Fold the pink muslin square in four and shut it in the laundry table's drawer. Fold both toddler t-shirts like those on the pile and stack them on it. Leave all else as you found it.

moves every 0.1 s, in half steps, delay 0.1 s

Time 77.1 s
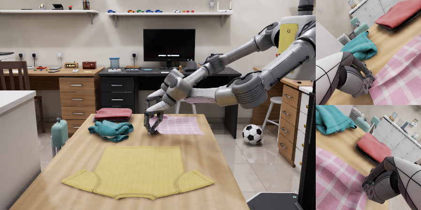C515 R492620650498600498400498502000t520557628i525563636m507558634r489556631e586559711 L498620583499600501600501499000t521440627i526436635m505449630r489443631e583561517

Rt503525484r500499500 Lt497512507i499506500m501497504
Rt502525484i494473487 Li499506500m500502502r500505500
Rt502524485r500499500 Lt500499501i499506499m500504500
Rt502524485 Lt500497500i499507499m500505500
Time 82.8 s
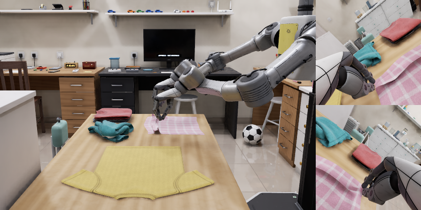C515 R500605649489599498401489502000t517544634i526560636m506558635r488561631e589557719 L506605585490599502599510499000t518455634i525440636m506445634r489442631e585558510

R466530499501500493500t499496500i499503500 L471530508501500493500t499504500i500497500m500496500r500497500
R472526496t500498500 L478526506499500494500m500497500r500497500
R483524499500500497500t499496500i500504500m500504500r500504500 L484522505t499505500i500495500m500494500r500495500
R493520499t499493500i500507500m500507500r500507500 L492518504500500500500t499508500i500492500m500492500r500492500
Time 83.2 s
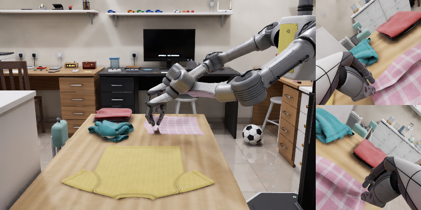C515 R492612648495600498400495502009t516538635i525564636m506563636r488564631e585556713 L499612587496600502600504499005t517460634i525439636m506439635r489439631e582559516

R499516502t498490500i500510500m500510500r500510500 L500516503t498510500i500490500m500490500r500489500
R502516501t498489500i500511500m500511500r500511500 L502516501t498511500i500489500m500489500r500489500
R502518501t499491500i500509500m500509500r500509500 L501518498t499508500i500492500r500492500
R502516501 L501516498
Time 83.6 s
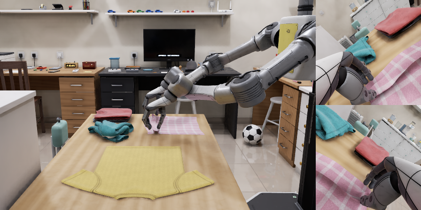C515 R491617648496600498400496502029t515528635i525574636m506573636r488574631e585558711 L498616587496600502600504499026t515470634i525428636m506428635r489427631e582561518

R503512500 L503514500500500500500e498502506
R503508500 L503510500t500501500m500499500
R501506498 L503506500
R501506498 L503506500
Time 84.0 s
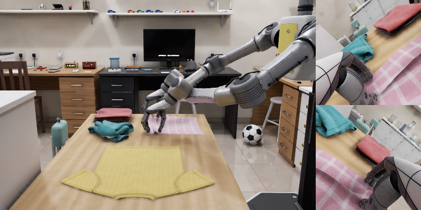C515 R491620649496600498400496502039t514523635i525579636m506579636r488579631e585560710 L498619587496600502600504499035t514475634i525424636m506424635r489423631e583561519

Lt500501500
hold
R503506500t500502500i500499500m500499500r500499500 Lt500501500i500501500r500501500
Rt500504500r500496500 Lr500503500
R504506498t501508499i500496499m500498499r500494500 Lt500496499i500503499m500501500r500506500
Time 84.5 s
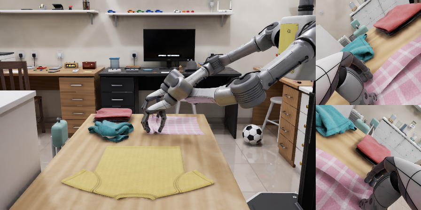C515 R491620648496600498400496502039t514523634i525579636m506579636r488579632e585560710 L498620587496600502600504499035t514474634i525424636m506423635r489423631e582561519

Rt501512498i500494499m500497499 L503504500t500499500i500502500r500501500
R503506500t501513497i500494499m500497499r500497500 Li500501500m501500500r500501500
Rt499497501i500501501m500499501r500502500 Lt500496500i500503500m500501500r500502500
Rt498491502m500500501 Lt500491499i499505499m500502500
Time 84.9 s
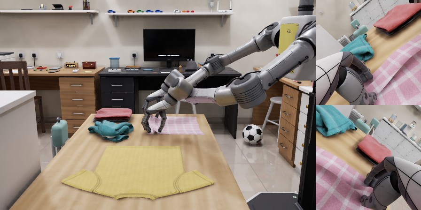C515 R491620648496600498400496502025t516533633i525573635m506576635r488573631e585560710 L498620587496600502600504499032t515473634i525426635m506424635r489426631e583562519

Rt498488502 Lt500501500i500501500m499500500r500499500
Rt498492502i500499500m500499500r500499500 Lt500503500r500499500
Rt499497501r500497500 Lt500502501i500499501m500503500
Rt500504499i500496499m500498499r500494500 Li500501500m501501500r500503500
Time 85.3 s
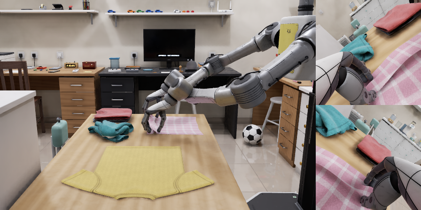C515 R491620648496600498400496502030t515530634i525576636m506576636r488576632e585560710 L498620587496600502600504499027t515470633i525428635m506424635r489427631e583562519

Rt501508498i500494498m500497499r500495500 L504502498t500495500i500504499m500502500r500504500
R503506502t500498501i500499500m500499500r500499500 Lt501490498i500507498m500503499r500504500
Rt500499501i500498500m500497500r501500500 Lt500492498i500505499m500503499r500503500
Rt499497501i500502501m500500501r500498500 Lt500493498i499504499m500503499
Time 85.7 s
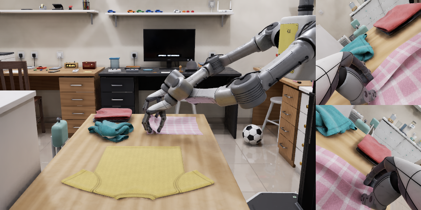C515 R491620648496600498400496502021t516534633i525570634m506573635r488570632e586560710 L498620587496600502600504499021t516466633i525432634m506427635r489431631e583562519

R504504501t500502500i500498500m500498500 L502500501t500496499i499502500m500502500r500502500
Rt500507498i500495499m500498499r500497500 Lt499497500i500502500
Rt500508498m500497499 Lt499498500
Rt500507498i499495499m500497499r500498500 L504498501t499498500i500502500m500502500r500502500
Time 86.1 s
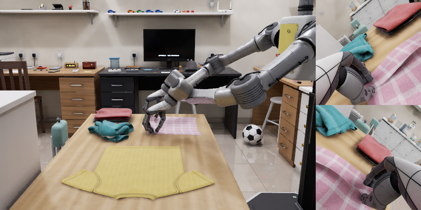C515 R492620648496600498400496502018t516536633i525569635m506571635r488568632e586560710 L498620587496600502600504499010t517459632i524436634m506430634r489434631e583562519

Rt499504500 Lt499497500i500502500r500502500
R504500501t499502500r500498500 Lt499497500i500503500m500502500r500503500
Rt499502500i500498500m500498500 L503498500t499497500m500502500
Rt499502500m500498500r500498500 Lt499497499i500503499m500503500r500503500
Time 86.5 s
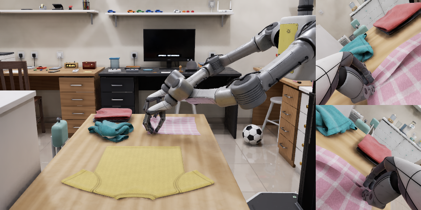C515 R492621648495600498400495502008t517542632i524565634m506568634r489566632e586561710 L499620587496600502600504499006t518457632i524438634m506432634r489436631e583562519

Rt499502500i500498500m500498500 Lt499497499m500503500
Rt499503499i500498499m500498500r500498500 Lt499497499i500503499m500503500r500502500
Rt499503499i500497499m500498500r500498500 Lt499497499
Rt499503499m500498500 Lt499497499r500501500
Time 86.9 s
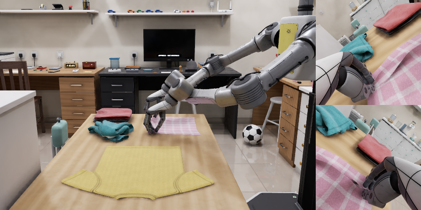C515 R492621648495600498400495502005t518544632i524564634m506567634r489564632e586561710 L499620587496600502600504499002t518456632i525440634m506435634r489439631e583562519

Rt499502500 Lt499497499i499503500r500501500
Rt499502500r500499500 Lt499497499m500501500
Rt499502500m500498500 Lt500497499r500501500
Rt499503499i500497500r500499500 Lt500496499r500502500
Rt499503499r500499500 Lt500497499
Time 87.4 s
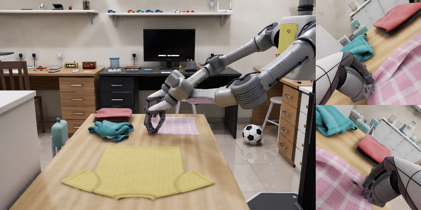C515 R492620648495600498400495502003t518545632i524562634m506565635r489562632e586561710 L499620587496600502600504499001t518456632i524441634m506437634r489441632e583562519

Rt499503499m500498500r500499500 Lt500495499i500503499m500501500
Rt500504499r500499500 Lt500495499i500504499
Rt500504498i500497499m500498499r500499500 Lt500495499
Rt500505499r500499500 Lt500495498m500502499r500501500
R503500500t500504499m500498499r500499500 Lt500494498i499505498
Rt500504499m500498500 L503498500t500494498
R503498500t500504498i499497499 Lt500494498
Rt500505498r500499500 L502496501t500494498i499505499
Rt500504498i499496499 L502496501t500494498
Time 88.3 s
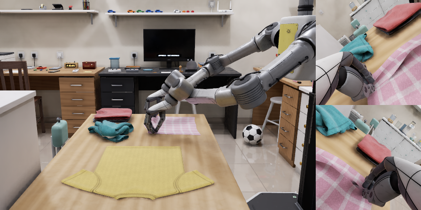C515 R492620648495600498400495502001t518545632i525561634m506563634r489560632e586561710 L499620587496600502600504499000t518455633i524441635m506438634r489443631e583562518

Rt500504499 Lt500494498
Rt500504499 Lt500494498
Rt500504499 Lt500494498m500501500r500501500
Rt500505498m500498499 Lt500494498
Rt500505498 Lt500493498
Rt500505498 Lt500493498m500501500
R503494500t500505499 L503494500t500493498
R503490500t500505499 L503488500t500493498i499506498
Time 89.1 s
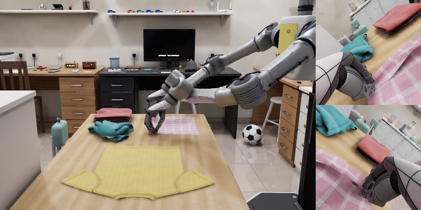C515 R492620648495600498400495502001t518545632i524561634m506563634r489559632e586560710 L499620587496600502600504499000t518455633i524441635m506439634r489444631e583562519

R503484500t500504499 L504482498t500493498m500502500r499501500
R503482500t500504499i500496499m500498500r500499500 L504480498t500493498
R504480501t500504499 L504480498t500493498r500501500
R504480501t500504499e493486502 L506480499t500492497r500501500
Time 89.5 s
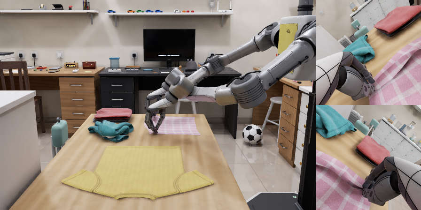C515 R492618648495600498400495502000t518546632i524561634m507562634r489559632e586560711 L499617587496600502600504499000t518455633i524441635m506440634r488444631e583561517

R503482500t500505498i499496499m500497499r500499500 L504482501t500492497i499507497m500502499
R503484500t500505498 L503486500t500492497
Rt500505498i499495499 L503490500t500492497
R503496500t500506498 Lt500493498i499507498
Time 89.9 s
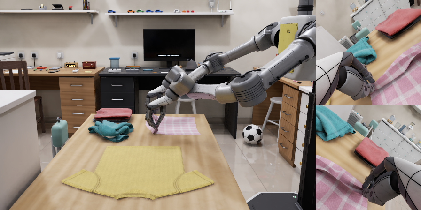C515 R493614648495600498400495502000t518546633i524560635m507561635r489557632e585557712 L500614587496600502600504499000t518455633i524441635m506441634r488445631e583560517

Rt500506498r500499500 Lt500493498
Rt500506498 Lt500493498
Rt500506498 Lt500492497i499508497r500501500
Rt500506498 Lt500492497
Rt500506498 Lt500492497
Rt500506498 Lt500492497
Rt500506498 Lt500492497
Rt500506498 Lt500492497
Rt500506498 Lt500492497
R503496500t500506498 L502496501t500492497
R504486501t500506498 L504488501t500492497
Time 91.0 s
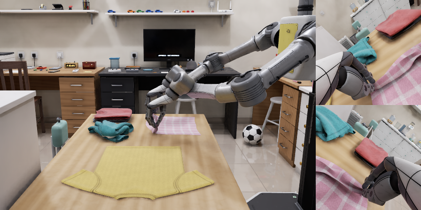C515 R493614648495600498400495502000t518546633i524560635m507561635r489556632e585557712 L500613587496600502600504499000t518455633i525441635m506441634r488446631e582559516

R509476502t500506498m500497499 L506478499t500492497
R513466500t500506498 L508468499t500492497
R514462498t500507498 L508462499t500492497
R514456501t500507498i500495498 L508456499t500492497e491476493
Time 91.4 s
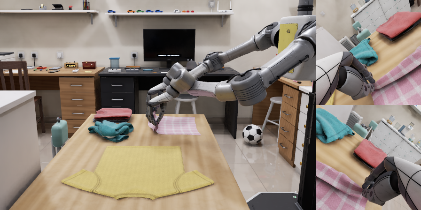C515 R494610648495600498400495502000t518546633i524560635m507561635r489556632e585556714 L501610587496600502600504499000t518455633i525441635m506441634r488446631e582558515

R514454501t500507498r500499500 L508454499t500492497e489472491
R514452501t500507497 L508452499t500492497
R513452500t500505498i499496499 L508452499t500492497
R510454500t500505498m500499500e492474507 L507454501t500492497
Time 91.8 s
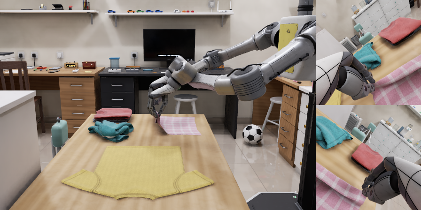C515 R497601648495600498400495502000t518548633i525558634m507559634r489556632e585552717 L502600587496600502600504499000t518455633i525441635m506441634r488446631e581553513

R509456502t499495502i500501501m500501502r500498500e491472505 L504456501t500492497
R504456501t499498502i500498500m500498501r500500499 L503454500t500492497
R501456498i500496500m500497501r500500499 L501454498t500492497
R501454498t500501500i500498500m500499500r500501500 L498452499t500492497
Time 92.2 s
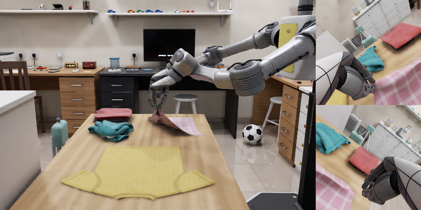C515 R498592649495600498400495502000t518545634i525559635m507559635r489554631e584547719 L503591587496600502600504499000t518455633i525442635m506441634r488446631e579548512

R500450500t501507497i499495498m500498499 L498452499t500492497
R500448500t501512496i499493498m500497499 L498450499t500492497
R500448500t501511496 L499446502t500492497
R497446500t501510497i499493498 L497446500t500492497
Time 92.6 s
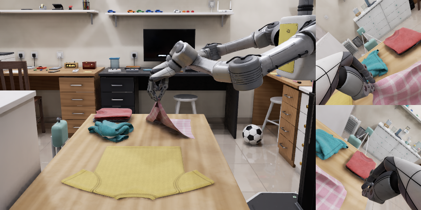C515 R498582648495600498400495502000t518547634i525557635m507556635r489555631e582542719 L502581587496600502600504499000t518455633i525442635m506441634r488446631e578544511

R496446502t501510497i498493497e488466499 L496450499t500492497e488468503
R499448502t501510497m499498499 L494450498t500492497e488466503
R501452498t501510496 L497450498t500492497
R500452500t501510497m500497499 L498450499t500492497
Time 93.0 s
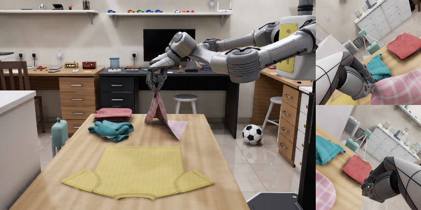C515 R497571649495600498400495502000t518547634i525557636m507555635r489555631e580535720 L501571586496600502600504499000t518455633i525442635m506441634r488446631e575537511

R500452500t501510496 L497452500t500492497
R500454500t501510496 L497456500t500492497
R500458500t501508497i499493498m500498499 L498458499t500492497
R499462502t501509497 L498462499t500492497
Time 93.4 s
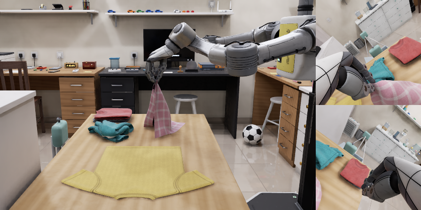C515 R496562649495600498400495502000t518548634i525557636m507555635r489555631e579530719 L500561586496600502600504499000t518455633i525442635m506441634r488446631e574532512

R499466502t501510497 L498468499t500492497
R500472500t501508498 L499472502t500492497
R501478498t500506498i498495498 L499478502t500492497
Rt500505498 L502488501t500492497
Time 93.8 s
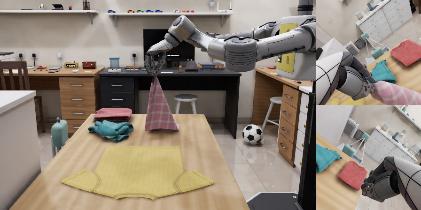C515 R496555649495600498400495502000t518547634i526557636m507555635r489555631e578527719 L499554586496600502600504499000t518455633i525442635m506441634r488446631e573528513

R501494498t500504498m500499499 L503494500t500492497
Rt501506498m500498499 Lt500492497
Rt501509497i499493498 Lt500492497
Rt501511496i499493497m499497499 Lt500492497
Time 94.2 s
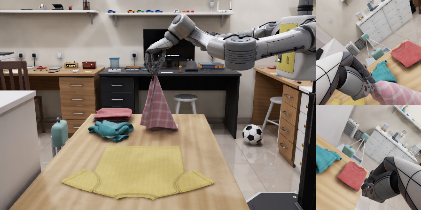C515 R496553649495600498400496502000t518546634i525556636m507555635r489555631e577526719 L499553586496600502600504499000t518455633i525442635m506441634r488446631e572527513

Rt501508497i499494497m499498499 Lt500492497
Rt501507498i498494498 Lt500492497
Rt501509497i498493498m500498499 Lt500492497
Rt501510497 Lt500492497
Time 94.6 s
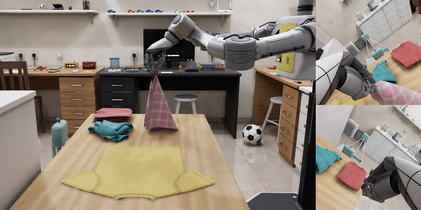C515 R496553649495600498400495502000t518547634i526557636m506554635r489555631e577526719 L499553586496600502600504499000t518455633i525442635m506441634r488446631e572527513

Rt501507498i499494498 Lt500492497
Rt500506498i499495498m500499500 Lt500492497
Rt500504498 Lt500492497
Ri498496498 Lt500492497
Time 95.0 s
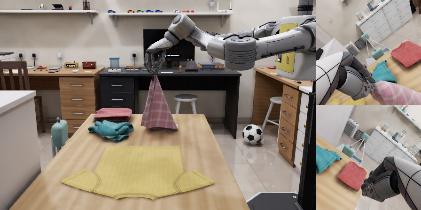C515 R496553649495600498400495502000t518547634i526556636m506554635r489555631e577526719 L499553586496600502600504499000t518455633i525442635m506441634r488446631e572527513

Rt500506498i498495498 Lt500492497
Rt501510497i498494498m500498499 Lt500492497
Rt501511497i499493498 Lt500492497
Rt501508498i499494498 Lt500492497
